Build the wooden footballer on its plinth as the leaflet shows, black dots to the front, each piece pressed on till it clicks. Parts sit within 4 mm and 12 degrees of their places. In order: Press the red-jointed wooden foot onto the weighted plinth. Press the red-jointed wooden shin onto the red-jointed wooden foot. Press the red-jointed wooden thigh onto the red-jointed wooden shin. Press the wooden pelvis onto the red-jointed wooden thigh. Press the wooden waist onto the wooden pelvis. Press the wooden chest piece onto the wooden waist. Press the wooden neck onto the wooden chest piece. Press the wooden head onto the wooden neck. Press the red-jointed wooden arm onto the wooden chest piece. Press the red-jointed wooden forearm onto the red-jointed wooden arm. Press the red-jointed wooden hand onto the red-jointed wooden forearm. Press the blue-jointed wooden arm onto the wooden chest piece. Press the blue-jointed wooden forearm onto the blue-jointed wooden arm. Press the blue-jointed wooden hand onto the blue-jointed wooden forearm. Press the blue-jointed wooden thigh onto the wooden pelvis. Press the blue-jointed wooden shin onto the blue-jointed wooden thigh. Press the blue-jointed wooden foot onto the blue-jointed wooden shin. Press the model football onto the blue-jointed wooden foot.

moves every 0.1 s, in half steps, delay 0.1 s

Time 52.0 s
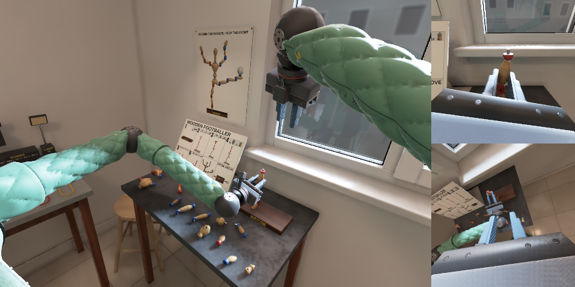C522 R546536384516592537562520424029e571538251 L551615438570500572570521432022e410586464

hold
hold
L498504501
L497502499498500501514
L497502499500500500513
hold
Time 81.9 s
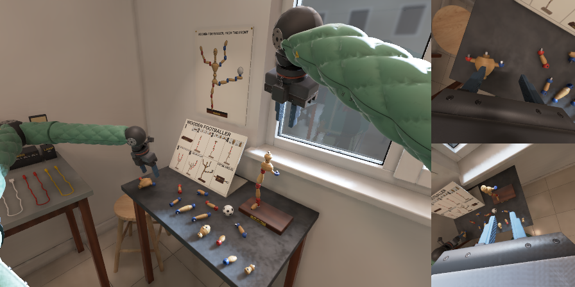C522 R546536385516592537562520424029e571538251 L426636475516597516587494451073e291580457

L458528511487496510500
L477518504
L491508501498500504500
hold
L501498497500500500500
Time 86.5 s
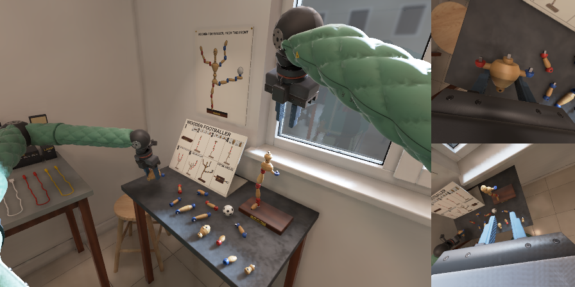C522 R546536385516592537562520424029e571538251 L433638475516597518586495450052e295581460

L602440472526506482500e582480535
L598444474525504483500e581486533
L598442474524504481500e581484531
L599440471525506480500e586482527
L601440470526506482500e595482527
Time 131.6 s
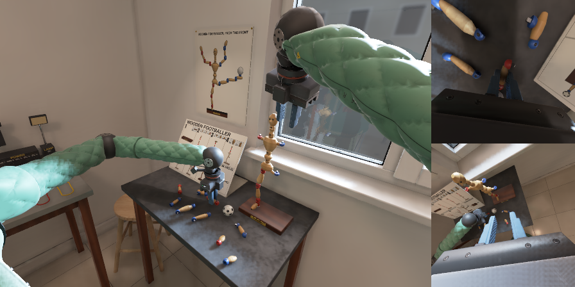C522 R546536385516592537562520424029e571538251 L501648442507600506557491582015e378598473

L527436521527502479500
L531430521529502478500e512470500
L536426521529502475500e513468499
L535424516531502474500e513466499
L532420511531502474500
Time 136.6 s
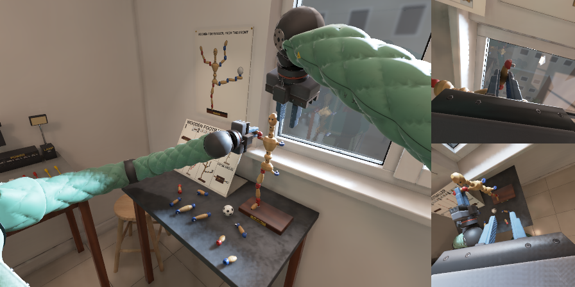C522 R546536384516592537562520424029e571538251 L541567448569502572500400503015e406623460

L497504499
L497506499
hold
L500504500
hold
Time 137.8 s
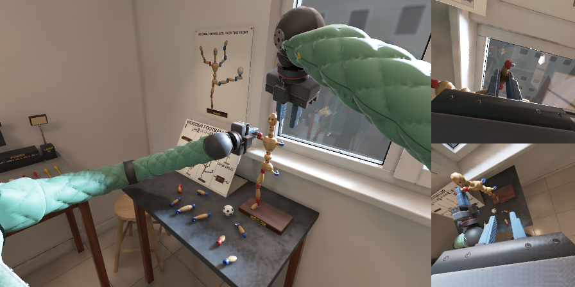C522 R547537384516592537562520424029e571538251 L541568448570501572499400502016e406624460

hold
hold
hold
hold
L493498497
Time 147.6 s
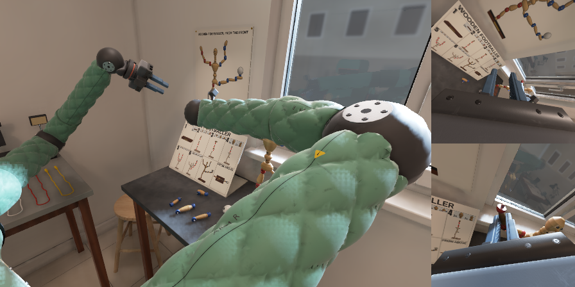C522 R527558453577526559560439449013e550523311 L451533478579548537559425470028e318592469

R514500496
R505504497502500499500
R501502497
hold
hold
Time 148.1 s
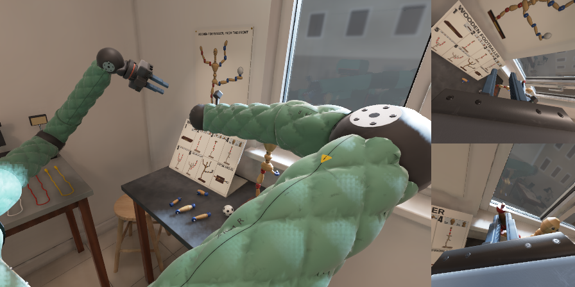C522 R531558452578520559557439444013e552524310 L451533478579548537559425470028e318592469

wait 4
R501498497502500499500
R501502497
R502504496
R502506496
R500504496
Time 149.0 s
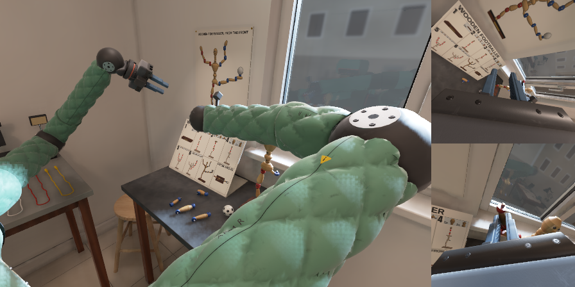C522 R531559452578519559557439444013e552525310 L451533478579548537559425470028e318592469

R498504497
hold
hold
hold
hold
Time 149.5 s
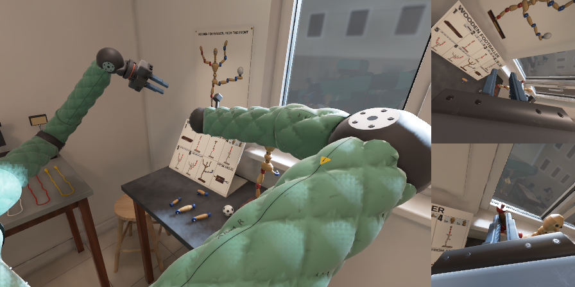C522 R531560452578519559557439444013e552526310 L451533478579548537559425470028e318592469

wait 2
R501500497
R501504497
R501506497
R501504497
R501506497
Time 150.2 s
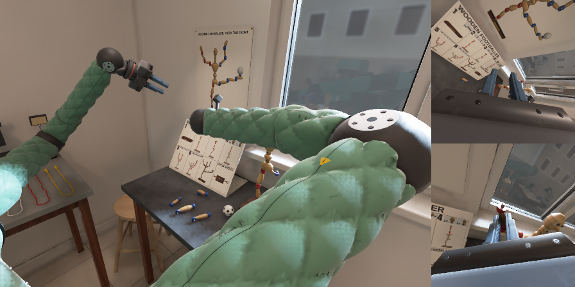C522 R531561453578519559557439444013e552526310 L451533478579548537559425470028e318592469

R501506497
hold
hold
R502502496
R502500496501500502514
R502500496501500502513
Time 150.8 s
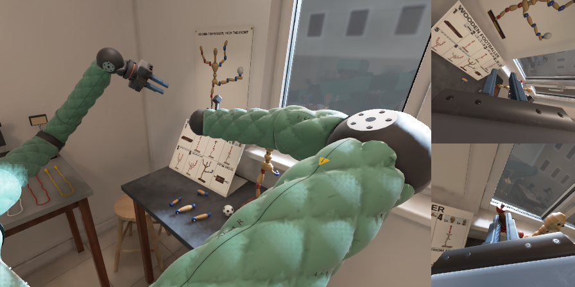C522 R531561453578518559556439444013e552526311 L451533478579548537559425470028e318592469

hold
hold
R497496495
R493494492
R490494487
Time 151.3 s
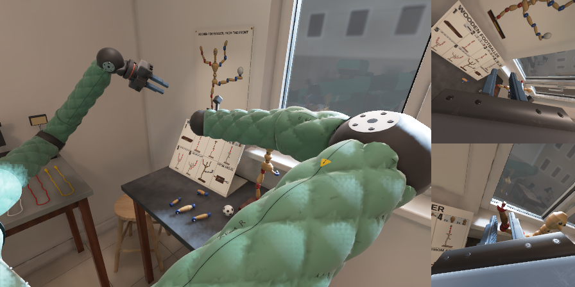C522 R531562452578519559557440444026e552527310 L451533478579548537559425470028e318592469

R480496479498502501500
R472502468496502505510
R468518458491502512500
R473538451486504520500
R479558450480504526500
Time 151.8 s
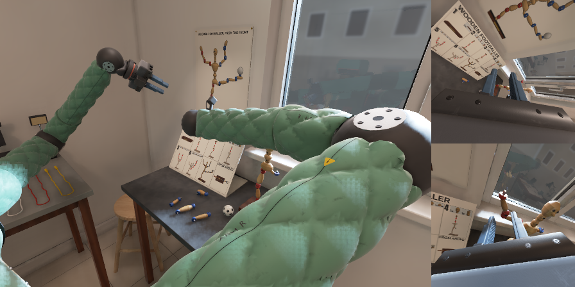C522 R524565445578527557560441446036e552525309 L451533478579548537559425470028e318592469

R486572450478506529500
R489578451477506532500
R489578451477506532500
R491576450477506532500
R491576450477506532500
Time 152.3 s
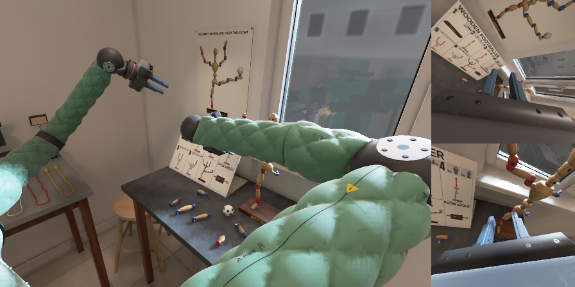C522 R521584432568558545573450454036e558533305 L451533478579548537559425470028e318592469

R491576450477506532500
R489578451476506531500
R486576450475506532500
R486572450477504532500
R486570450477506532500
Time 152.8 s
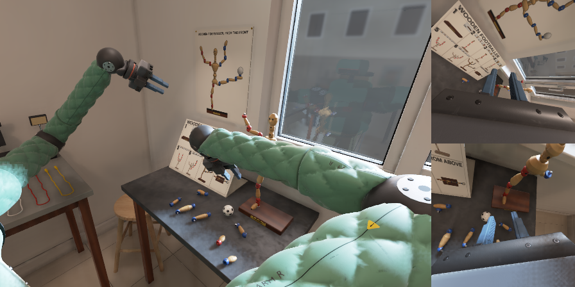C522 R518605420549583526584464459036e564545301 L451533478579548537559425470028e318592469

R485572448477506532500
R482568450477506532500
R479566450477506532500
R480564451476506531500
R482562455476504531500
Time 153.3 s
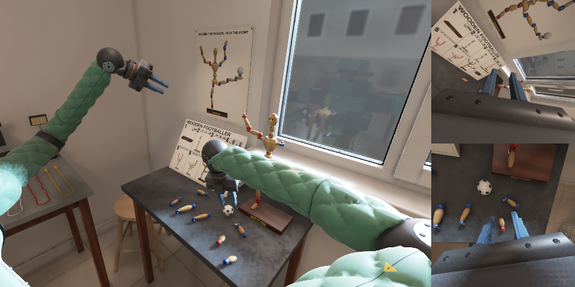C522 R513624407522597505590482460036e570559296 L451533478579548537559425470028e318592469

R484556461478504529500
R486552464481506527500
R488542472485504521500
R490532480489502516500e502532503
R493522488493502509500
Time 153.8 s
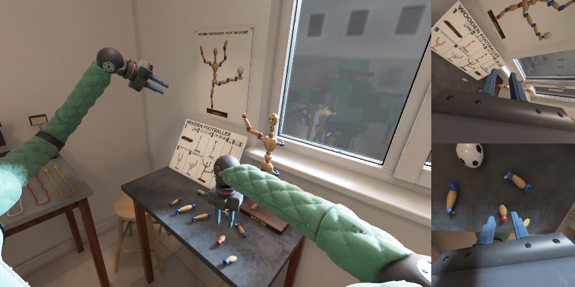C522 R510638399499599489591496458036e573573293 L451533478579548537559425470028e318592469

R498512492498502504500
hold
hold
hold
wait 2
R500514496
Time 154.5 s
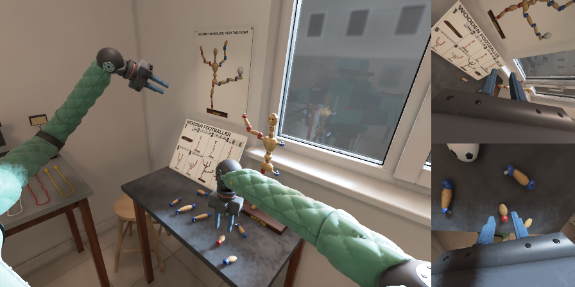C522 R509641398495599486590499457036e573575293 L451533478579548537559425470028e318592469

R499530491498498501500
R498540489
R499542491
R498532492
R497518495
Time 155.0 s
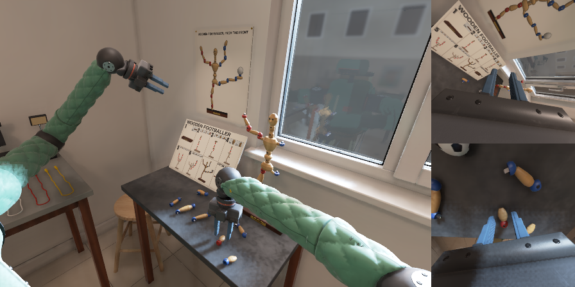C522 R509650396494599485591499458036e574580292 L451533478579548537559425470028e318592469

R498506497500500500500
hold
hold
R501496497500500500464
hold
hold
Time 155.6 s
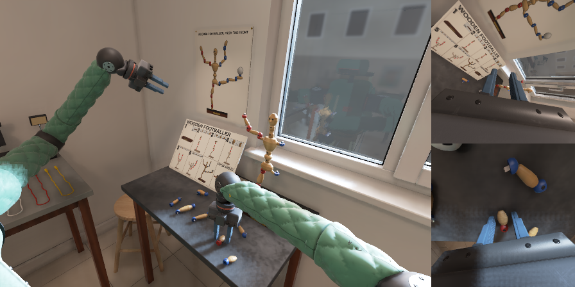C522 R509652396494599484591498458036e574581292 L451533478579548537559425470028e318592469

R499498498
hold
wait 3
R501492497
R501484497
R501468502503500498500e497482507
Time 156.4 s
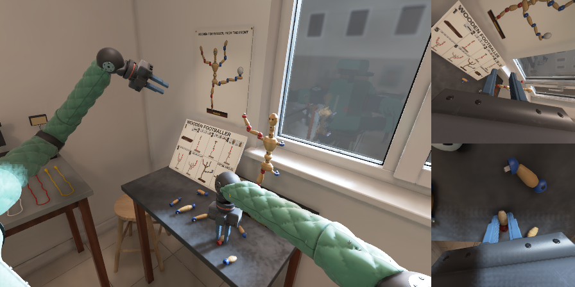C522 R509652396494599484591498458019e574581292 L451533478579548537559425470028e318592469

R504452507508500493500
R506434517513498487500
R509420527520496483500
R512414535524494478500
R515408540530494475500
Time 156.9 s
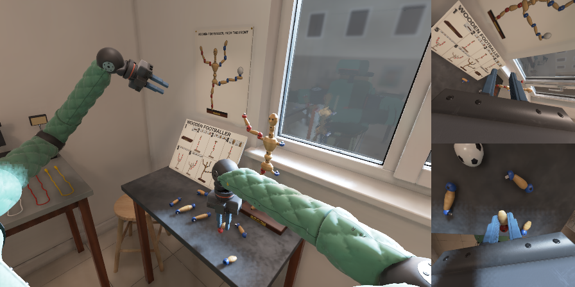C522 R509640399501600492591495459019e573572292 L451533478579548537559425470028e318592469

R514410543530494475500e489444509
R515410545528494474500
R515410545530494473500
R513412546531494474500
R515408545529494475500
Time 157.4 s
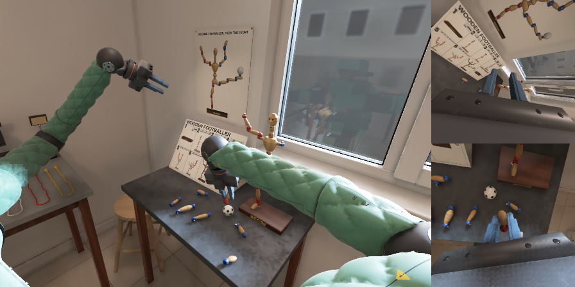C522 R514614411527594521591483461019e570556293 L451533478579548537559425470028e318592469

R518408545530494475500
R518406545531496474500
R514406547530496473500
R513404548530494473500
R513408546528494474500e485470514
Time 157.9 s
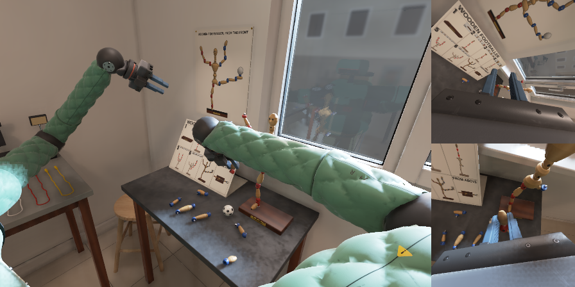C522 R518590424546576546587472459019e567545294 L451533478579548537559425470028e318592469

R514408547530494475500e485470514
R514406550530494475500
R513406548530494475500
R512406547530494473500
R514408547530494473500
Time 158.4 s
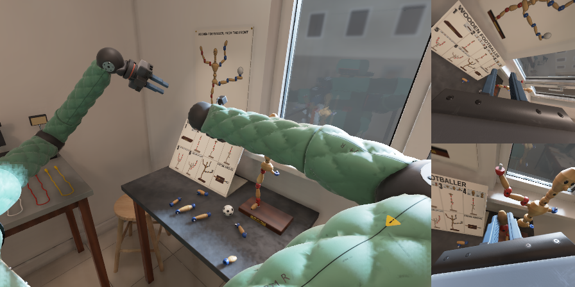C522 R521566438558549565581463455019e563536297 L451533478579548537559425470028e318592469

R515410549531494474500
R514418550530494475500
R513436546524494478500
R513460537519496484500
R510484524513498490500
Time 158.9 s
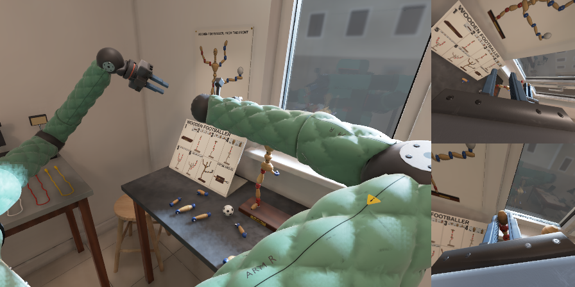C522 R525545452562516577574456449019e560533301 L451533478579548537559425470028e318592469

R505498513508498493500
R503504505
hold
hold
hold
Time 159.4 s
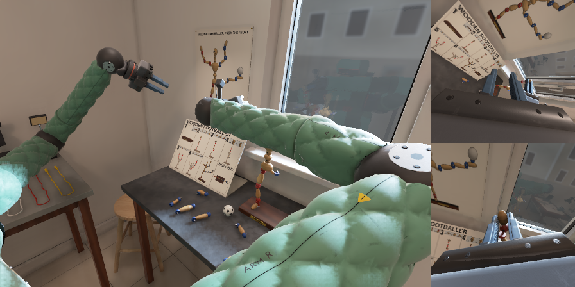C522 R527544456562508578572455448019e560534303 L451533478579548537559425470028e318592469

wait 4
R500500496
R501502495
R501504495
R501506497
R501506497
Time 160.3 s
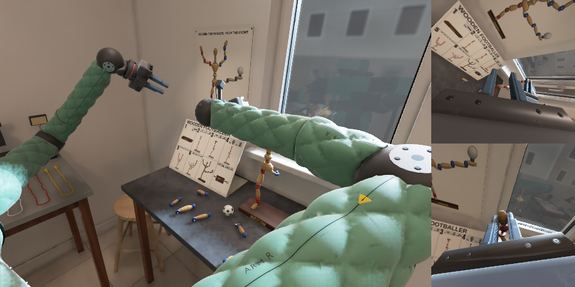C522 R527545456562508578572455448019e560535303 L451533478579548537559425470028e318592469

R500504496
R500500496
hold
hold
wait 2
R500498496
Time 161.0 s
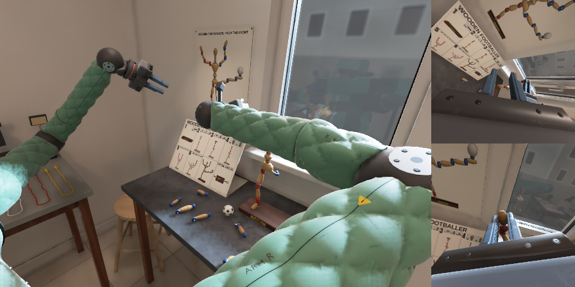C522 R527547456562508578572455448019e560536303 L451533478579548537559425470028e318592469

R500502496
R501504497
R499504498
R500504496
R501504495
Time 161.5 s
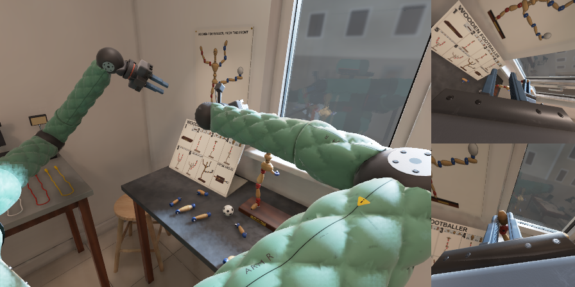C522 R527548456561508579572455448019e560536303 L451533478579548537559425470028e318592469

R502504496501502502500
hold
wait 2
R502500496
R501500497498500501514
R501500497498500501513
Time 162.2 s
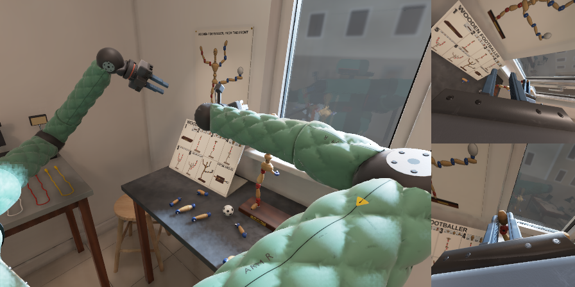C522 R527548456562507578572456447019e560537304 L451533478579548537559425470028e318592469

hold
hold
hold
hold
R500496496
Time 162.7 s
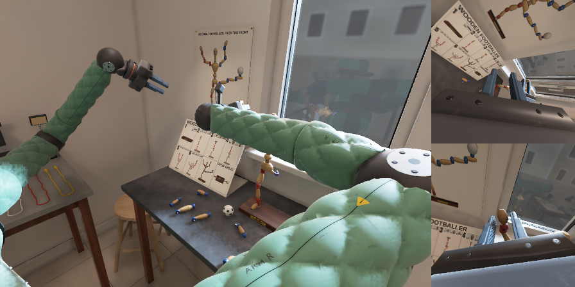C522 R527548456562508578572456447032e560537304 L451533478579548537559425470028e318592469

hold
hold
hold
hold
R496496493 L503500493498500501500
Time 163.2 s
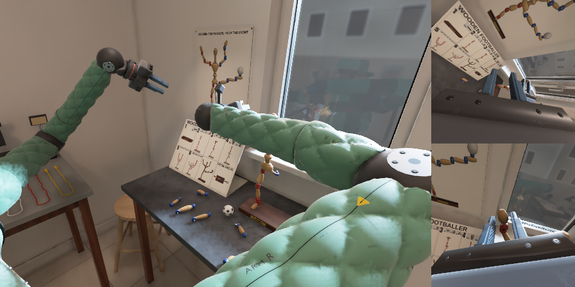C522 R527548456562508578572456447032e560536304 L451533478579548537559425470028e318592469

R492494486 L508508490499500503500
R486492473501500502500 L516518484498498504500
R480488458499502505500 L522526475494496506504
R474478441496502512500 L533540466492496510500
R474466429493504520500 L541554459491494512500
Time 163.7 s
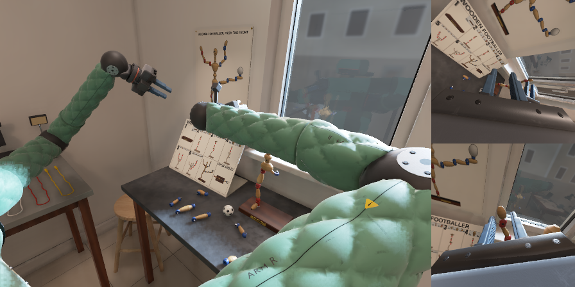C522 R523547450562510578573457447032e561535301 L455539474577553537563427474031e321593470

R479452419491506528500 L551566449489492516500
R483442417489506532500 L556570441487490517500
R487436417488506535500 L558570437487490517500e576514515
R486428415487506536500 L560572436487492517500e582512512
R485426413487506536500 L556570438487492517500e582516509
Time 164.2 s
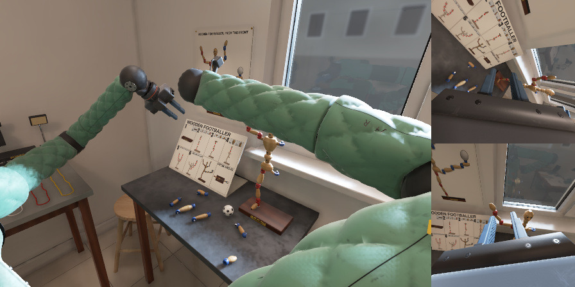C522 R518532428560534573580475446032e562528288 L469558460565567536575435487032e338595473

R484422411488506535500 L557570436485490518500
R486424410488508535500 L560570436484490516500e593516503
R489426408488508538500 L562572437486490515500e580496501
R490428413488506535500 L560568441487492517500e568484501
R486426415488506535500 L561570438485492518500e572476499
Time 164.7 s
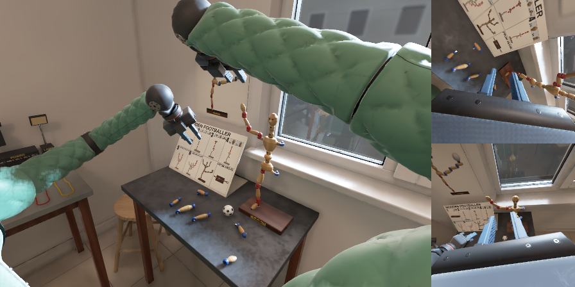C522 R514512405548559565582496443032e561520274 L485579444550581531585447502032e360596474

R487430419487506533500 L561570435485492518500e569466498
R487436428490506529500 L559572435487490517500e576474494
R491450442491506524500 L556570438486490515500e580498489
R493464457494504517500 L557572440486492515500e579494488
R493476474496502512500 L557576440484492516500e580498485
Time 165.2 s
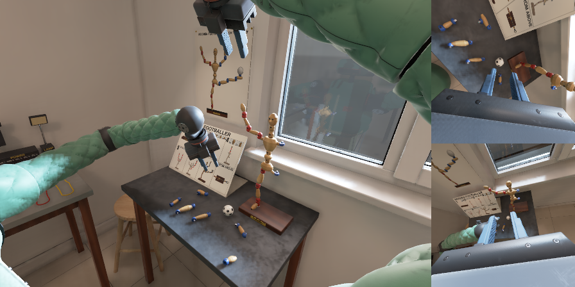C522 R511495387533576557578512438032e560515265 L501599427533591524591463516032e380590473

R495488484 L554576442484490516500
R494490494499500503500 L553572445486490515500
L556578445487492517500
L556578450486492515500
L557580454486492515500e574548467
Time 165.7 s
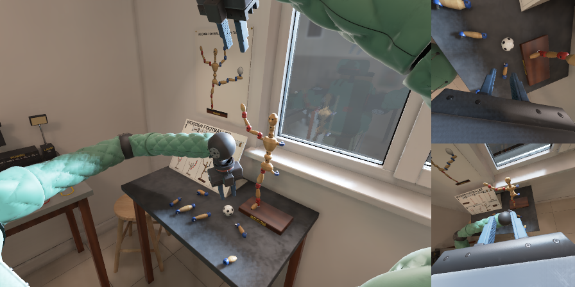C522 R511493384529578556577515438032e559514264 L517621412516598513594481527032e403594467

L552574466488492514500e565542468
L545564478489492513500e552540471
L531556489492494510500e539534476
L519542496494496506500
L509524499
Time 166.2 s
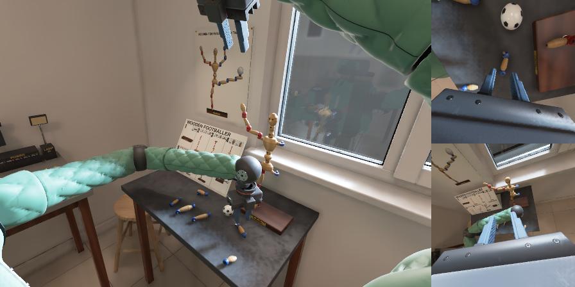C522 R511493384529578556577515438032e559514264 L529641405502600504594496535032e418604459

L503512501
L498504501
hold
R497498499
hold
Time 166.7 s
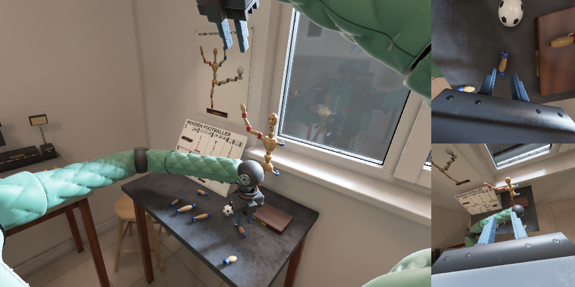C522 R511493384530578556577515438032e559514264 L530644405502600504593497535032e420607458

hold
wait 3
R492496502 L497498502
L495498503
hold
R495498499
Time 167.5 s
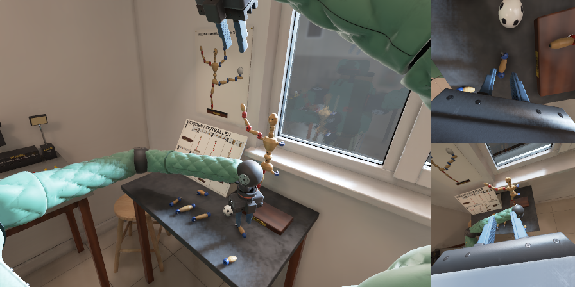C522 R510493384529578556577515438032e559514265 L529644405502600504593497535032e419607458

hold
hold
L497512502497504499500
L495528503495506499500
L493540504493506497500
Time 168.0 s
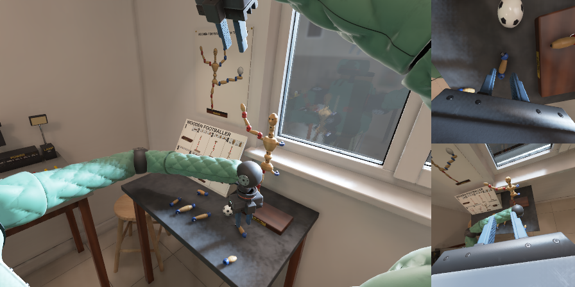C522 R510493384529578556577515438032e559514264 L529646406502600502594497534032e419608458

L494542501496504498500
L494534501
R497496499 L497518499
hold
hold
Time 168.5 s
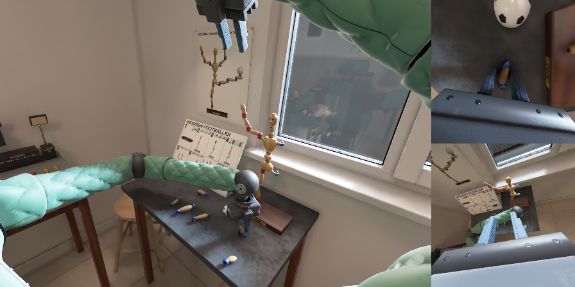C522 R510493384529578556577515438032e559514264 L529655406503600500595497532032e416614458

L498496501500502500469
hold
L497498499
hold
hold
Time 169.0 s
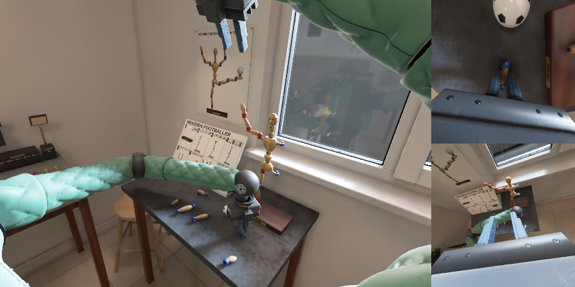C522 R510493384529578556577515438032e559514265 L529655406503600500595497531015e416614458

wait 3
L497492499
L498484501
L499470503502502499500
L499460503505506501500e512474500
L500452504514512503500e522454498
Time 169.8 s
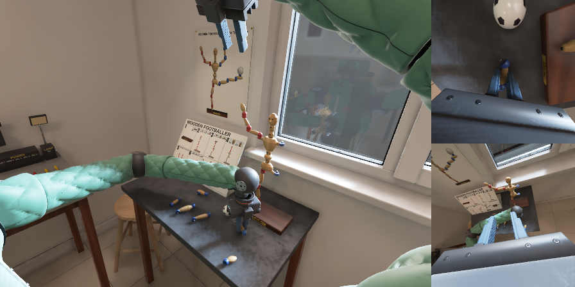C522 R510493384529578556577515438032e559514264 L529651406503600501595497530015e416612458

L504448507519518505500e529426499
L508448509525522506500e533408497
L509446511527524507500e533398492
L511444510528524509500e537392487
L512446512528526509500e534386479
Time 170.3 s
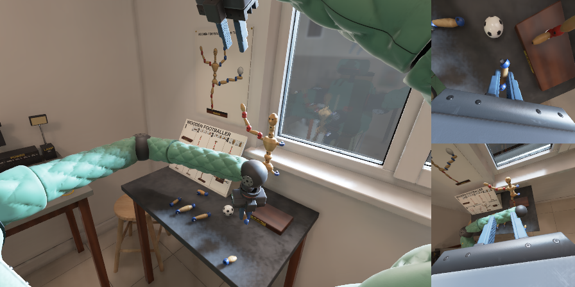C522 R510493384529578556577515438032e559514264 L531637409500598521599498510015e422591458

Re499514505 L513448513528526509500e531394477
L514444512527526507500e528414474
L513442511527526507500e526420473
L512450512527526507500e524418469
L514442512529526506500e523416465
